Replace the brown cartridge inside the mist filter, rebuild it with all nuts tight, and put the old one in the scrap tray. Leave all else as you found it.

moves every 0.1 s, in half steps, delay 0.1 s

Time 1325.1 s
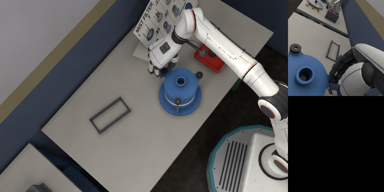C571 R493812382500600500411499454019t522545676i534584678m509586678r486559583l470558575e587757325

Rr499502498l500501498
hold
hold
R502498499500504500500
R502498499500508500500
R502498499500512500500
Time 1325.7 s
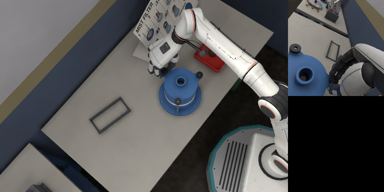C571 R493812382500600500410499456019t522545676i534584678m509586678r485560580l469559573e588757324

R502498499502512499500t503529490i497485495m499485493r500501499
R502498499502512499500t503531489m499484493
R502498499500512500500t504534487i497483494m499482492
R502498499500512500500
R502498499500512500500
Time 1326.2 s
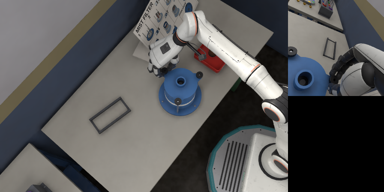C571 R493812382500600500406500467018t522545676i534584678m509586678r486561580l469559572e590754321

R502498499502510501500
R502498499502510501500
R502496499500512500500
R502496499500512500500
R502498499502512501500
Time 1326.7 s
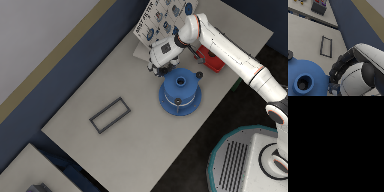C571 R493812382500600500403500477018t522545676i534584678m509586678r486561580l469559572e592752318

R502498499502512501500
R502496499500510500500
R502496499500510500500
R502496499500512500500
R502496499502512501500
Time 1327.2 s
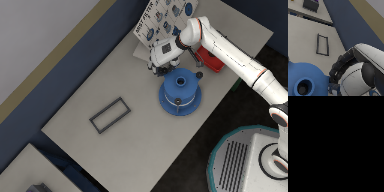C571 R493812382500600500401500487018t522545676i534584678m510586678r486561580l469559572e594751316

R502498499502512501500
R502498499500512500500
R502496499500512500500
R502498499500512500500
R502498499500510500500
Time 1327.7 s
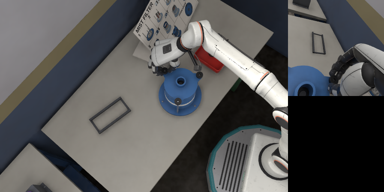C571 R493812382500600500400500499018t522545676i534584678m510586678r486561580l469559572e596749313

R502496499502510499500
hold
R502498499500502500500
hold
hold
